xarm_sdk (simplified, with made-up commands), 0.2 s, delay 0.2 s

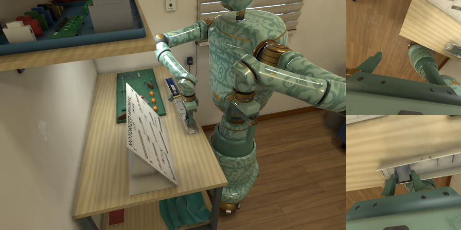R 336 47 50, -3 1 -100, -14 -99 -1, 39. L 310 385 247, 0 1 -100, 0 -100 -1, 110. Base. Camera 691 818 735, -26 -75 -61, -93 37 -6
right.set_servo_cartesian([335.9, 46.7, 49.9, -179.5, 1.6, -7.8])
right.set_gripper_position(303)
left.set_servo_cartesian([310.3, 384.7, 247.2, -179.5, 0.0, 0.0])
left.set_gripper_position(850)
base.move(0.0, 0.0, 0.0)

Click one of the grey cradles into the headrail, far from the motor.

right.set_servo_cartesian([334.2, 46.9, 22.4, -179.5, 1.6, -7.7])
right.set_gripper_position(226)
left.set_servo_cartesian([310.4, 384.8, 247.1, -179.5, 0.0, 0.0])
base.move(0.0, -0.2, 0.0)
